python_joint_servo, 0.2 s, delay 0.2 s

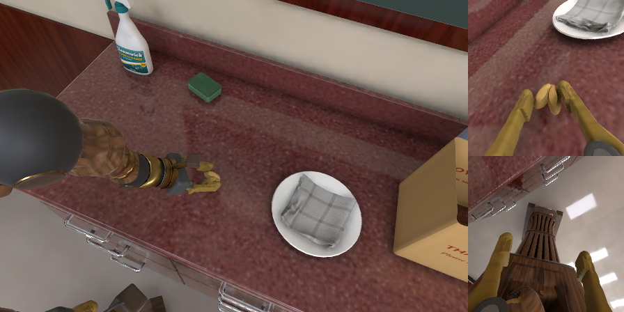R joints 154 2 58 113 -29 -57 71, 299 17 1142, 0 -1 -100, 0 -100 1, 100. L joints 119 -8 -19 114 159 -51 28, 556 304 932, 78 -3 -62, -3 -100 0, 40. Torso joints 444. Camera 443 -20 1574, 25 47 -85, 92 -39 6
right.servo_j([2.692, 0.038, 1.010, 1.981, -0.501, -0.997, 1.244])
right.gripper.move(0.100)
left.servo_j([2.072, -0.145, -0.339, 1.989, 2.780, -0.884, 0.485])
left.gripper.move(0.040)
torso.move(0.444)

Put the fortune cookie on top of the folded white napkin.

left.servo_j([2.188, -0.199, -0.263, 1.858, 2.719, -0.641, 0.569])
left.gripper.move(0.035)
